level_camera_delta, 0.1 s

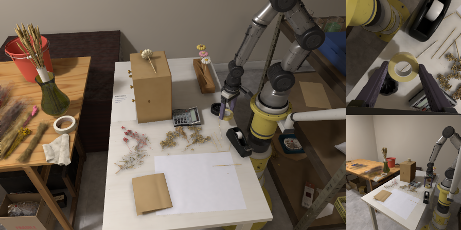R 242 828 867, -1 100 0, -75 0 -66, 59. Camera 896, 0 70 72, 100 0 0

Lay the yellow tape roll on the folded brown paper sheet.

R497476500500500499495
